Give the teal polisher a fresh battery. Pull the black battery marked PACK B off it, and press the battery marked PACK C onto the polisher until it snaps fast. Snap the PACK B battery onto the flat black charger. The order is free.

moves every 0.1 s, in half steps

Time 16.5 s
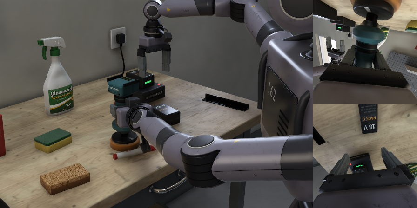C521 R499618611504600496423500436094e568557602 L475621552464517592407500464052e522602435

R542542398480508485500
R534540421482506488500
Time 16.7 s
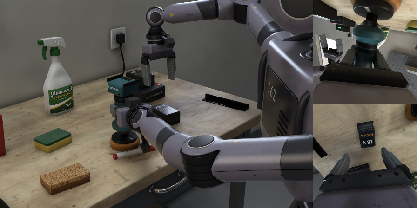C521 R502621602508599491421500438094e570559604 L475621552464517592407500464052e523602435

R525532442487504491500
R513518468
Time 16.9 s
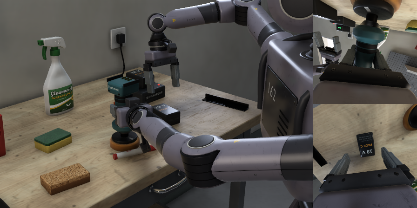C521 R506626594512598485420500440094e571561604 L475621552464517592407500464052e523602435

R503506489497502497500
hold
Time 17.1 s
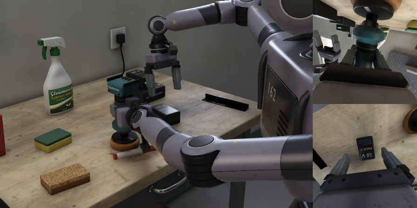C521 R507626592513598484420500440094e571561604 L475621552464517592407500464052e522602435

hold
R502524500
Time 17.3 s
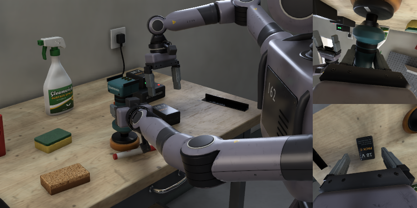C521 R507626592513598483420501441094e570560604 L475621552464517592407500463052e523602435

R501548498
R503570495498500500500
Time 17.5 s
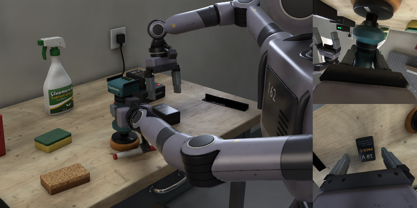C521 R507631592513598483420501441094e570562604 L475621552464517592407500463052e522602435

R501574496
R501568496
